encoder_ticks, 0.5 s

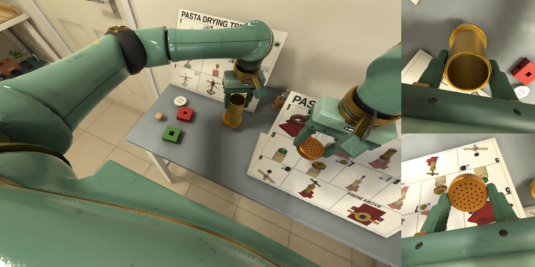R joints 113 40 -103 124 -111 97 -125, 383 -140 223, 0 0 -100, 3 100 0, 55. L joints 84 19 -83 85 114 -112 130, 510 69 136, -1 0 -100, -47 88 0, 58. Torso joints 329. Base. Camera 131 28 549, 46 21 -86, 42 -91 0
3333,2499,879,3461,783,3154,623,55,3003,2267,1108,3017,3346,770,3523,58,329,0,0,2048

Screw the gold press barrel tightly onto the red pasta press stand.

3333,2499,879,3462,783,3155,624,45,3096,2398,1105,3155,3476,717,3564,48,330,0,0,2048
